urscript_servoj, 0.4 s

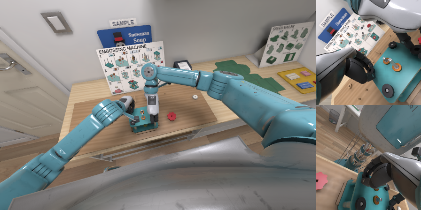R joints 65 18 -77 83 102 -98 -100, 345 -59 136, -6 1 -100, -96 26 6, 18, tips 15 30 124, 24 62 125, 7 65 125. L joints 32 24 -56 122 8 -87 48, 412 54 136, 5 -1 -100, -96 26 -5, 18, tips 15 -31 124, 24 -63 125, 7 -63 125. Torso joints 381. Base. Camera 112 -17 623, 52 -13 -85, -24 -97 0
servoj([1.1325, 0.3188, -1.3464, 1.4544, 1.7732, -1.7056, -1.7453]) # right
rq_move(207) # right
set_thumb([0.015, 0.030, 0.124]) # right
set_index([0.024, 0.062, 0.125]) # right
set_middle([0.007, 0.065, 0.125]) # right
servoj([0.5615, 0.4145, -0.9829, 2.1261, 0.1443, -1.5257, 0.8402]) # left
rq_move(208) # left
set_thumb([0.015, -0.031, 0.124]) # left
set_index([0.024, -0.063, 0.125]) # left
set_middle([0.007, -0.063, 0.125]) # left
set_torso([0.381])
set_base([0.000, 0.000, 0.0000])

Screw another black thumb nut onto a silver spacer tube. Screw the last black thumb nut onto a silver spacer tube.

servoj([0.9882, 0.6041, -1.2407, 1.7978, 1.6308, -1.2338, -1.0629]) # right
rq_move(248) # right
set_thumb([0.016, 0.041, 0.121]) # right
set_index([0.023, 0.057, 0.123]) # right
set_middle([0.007, 0.059, 0.123]) # right
servoj([0.7735, 0.6238, -1.0484, 1.9717, 0.9090, -1.0630, 0.0108]) # left
rq_move(248) # left
set_thumb([0.016, -0.044, 0.120]) # left
set_index([0.023, -0.055, 0.122]) # left
set_middle([0.007, -0.057, 0.123]) # left
set_base([0.000, 0.000, 0.0001])
